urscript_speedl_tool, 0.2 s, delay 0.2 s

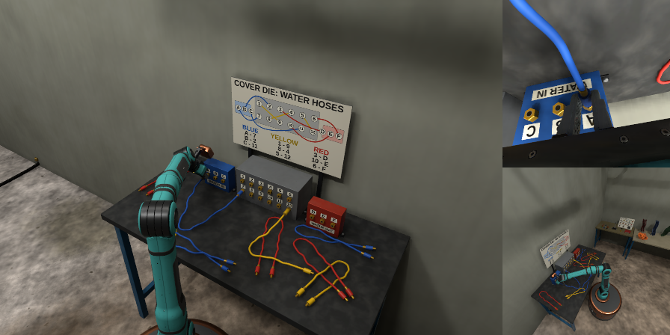R -246 1141 1580, 31 83 47, -84 0 55, 16. Base. Camera 1220, 0 57 82, 100 0 0

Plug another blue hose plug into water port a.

speedl(in_tool([0.000, -0.001, -0.002, 0.00, 0.00, 0.00]), a=5)
rq_move(165)
set_base([0.000, 0.000, 0.00])
